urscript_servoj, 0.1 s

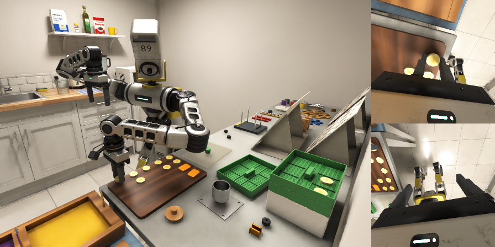R joints 122 37 -78 118 -52 103 -92, 281 -111 262, 0 0 -100, 0 -100 0, 110. L joints 77 42 -76 108 -98 98 53, 421 161 36, 0 0 -100, -18 -98 0, 32. Torso joints 353. Base. Camera 809 716 486, -78 -51 -35, -55 83 0
servoj([2.1307, 0.6540, -1.3617, 2.0677, -0.8995, 1.8040, -1.5970]) # right
rq_move(0) # right
servoj([1.3397, 0.7393, -1.3225, 1.8841, -1.7040, 1.7096, 0.9293]) # left
rq_move(182) # left
set_torso([0.353])
set_base([0.000, 0.000, 0.0000])

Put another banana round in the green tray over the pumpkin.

servoj([1.3710, 0.7411, -1.3013, 1.8901, -1.6685, 1.7438, 0.9354]) # left
rq_move(195) # left
set_base([0.000, 0.000, 0.0003])
